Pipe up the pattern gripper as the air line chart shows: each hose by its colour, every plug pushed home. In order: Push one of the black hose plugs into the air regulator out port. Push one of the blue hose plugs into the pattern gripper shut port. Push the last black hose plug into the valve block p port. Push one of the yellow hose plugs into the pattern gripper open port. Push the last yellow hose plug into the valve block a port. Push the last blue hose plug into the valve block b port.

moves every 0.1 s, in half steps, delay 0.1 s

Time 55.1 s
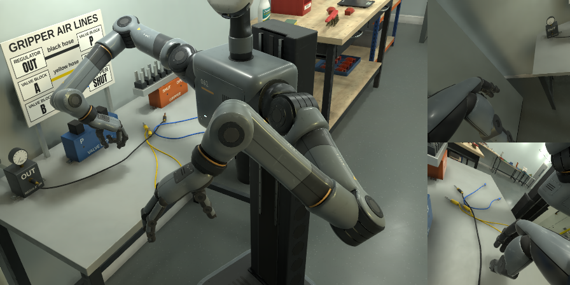C531 R402682557492599509597505524025t516526624i525567625m506568625r487540566e419601614 L476632405503600499597497523096t517513622i529394623m506393625r482393621e564646416

R527542535
R512534515
R502516504
hold
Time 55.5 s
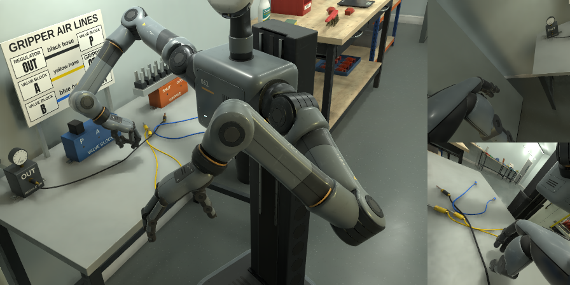C531 R409690566497599510599502511025t516526624i525567625m506568625r487540566e424597618 L476632405503600499597497523096t517513622i529394623m506393625r482393621e565646416

hold
hold
B500500498
B500500491
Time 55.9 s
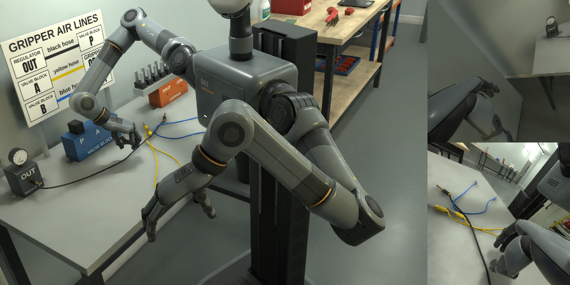C531 R409690566497599510599501512025t516526624i525567625m506568625r487540566e424598618 L477632405503600499597497523096t517513622i529394623m506393625r482393621e565646416

B500500481
B500500470
R501502503 L498498503 B500500461
B500500453
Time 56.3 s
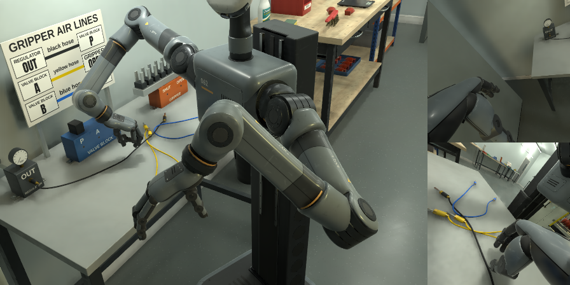C531 R411690571498599511600501507025t516526624i525567625m506568625r487540566e428598622 L470632407503600499598497518096t517513622i529394623m506393625r482393621e559646414

R501500503 L497500501 B500500446
B500500439
B500500433
B500500429
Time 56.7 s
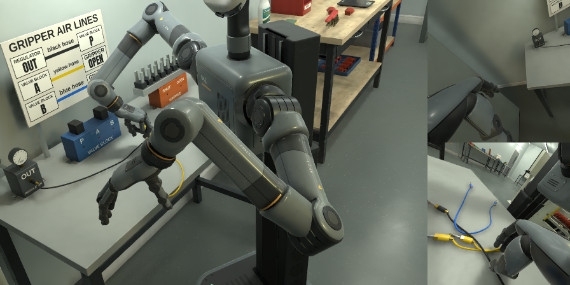C531 R418690588500599511600501491025t516526624i525567625m506568625r487540566e443597636 L451632417503600499600497502096t517513622i529394623m506393625r482393621e539646410

B500500424
B500500420
R502500501 B500500418
B500500418
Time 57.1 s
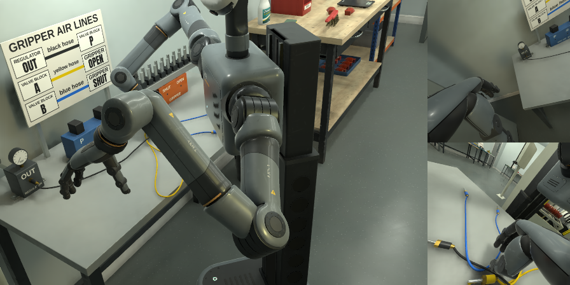C531 R433690610502599510595501469025t516526624i525567625m506568625r487540566e468597651 L426632436502600498598497480096t517513622i529394623m506393625r482393621e511646409

B500500418
B500500418
B500500421
B500500425
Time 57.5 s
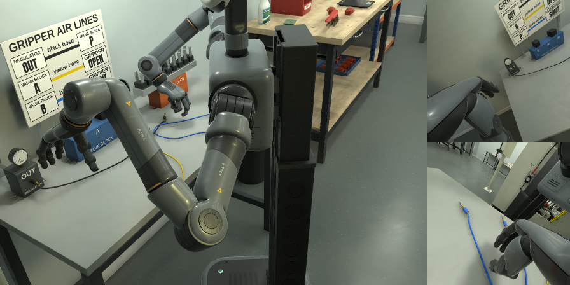C531 R454690629504599510585501447025t516526624i525567625m506568625r487540566e498597660 L405632462502600498590497457096t517513622i529394623m506393625r482393621e481646415

B500500431
B500500436
B500500442
B500500449
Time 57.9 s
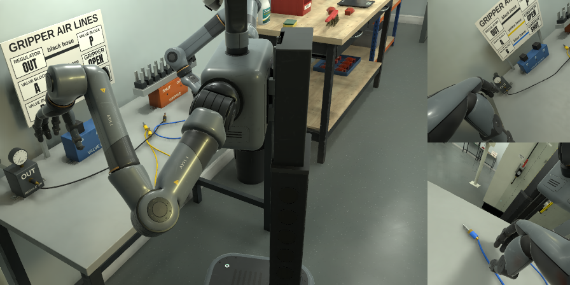C531 R476690641506599508572501430025t516526624i525567625m506568625r487540566e525597662 L393632488501600497579497439096t517513622i529394623m506393625r482393621e457646426

R498500499 B500500458
B500500467
B500500476
L499500497 B500500485
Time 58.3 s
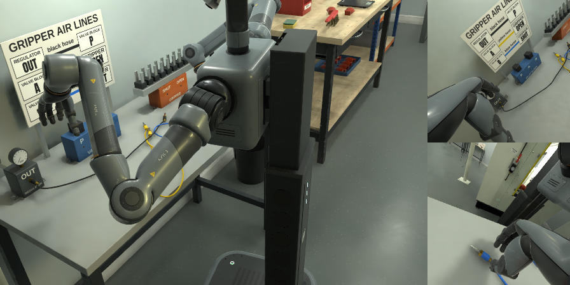C531 R490690646507599507562501421025t516526624i525567625m506568625r487540566e542597660 L388632506501600497570497429096t517513622i529394623m506393625r482393621e443646436

R498498499 L501500496
hold
hold
hold
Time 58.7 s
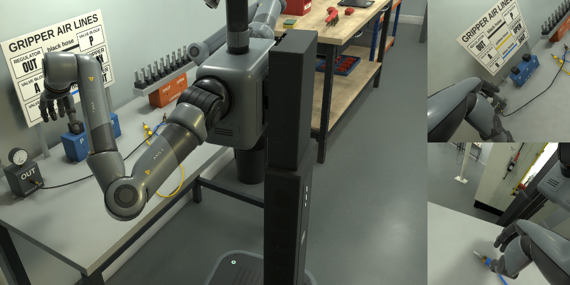C531 R493690647508599507559501420025t516526624i525567625m506568625r487540566e545598660 L387632509501600497568497427096t517513622i529394623m506393625r482393621e440646438

hold
hold
R498520499
R496540499
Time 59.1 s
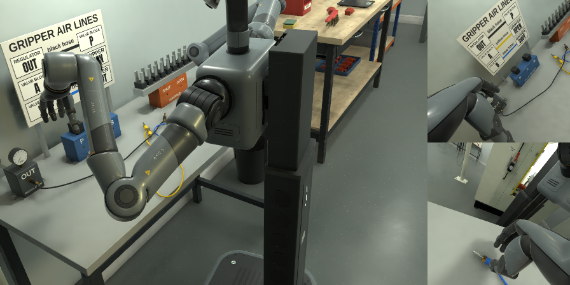C531 R493690647507599507560502420025t516526624i525567625m506568625r487540566e545598660 L387632509501600497568497427096t517513622i529394623m506393625r482393621e441646438

R496544499
R498540499
R500532500
R501522498
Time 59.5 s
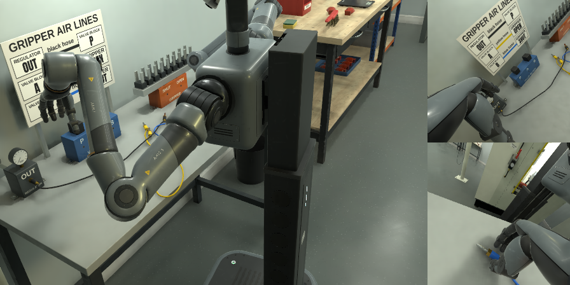C531 R492700647508599507560501420025t516526624i525567625m506568625r487540566e542603662 L387632509501600497568497427096t517513622i529394623m506393625r482393621e441646438

hold
hold
Rm500502501
hold
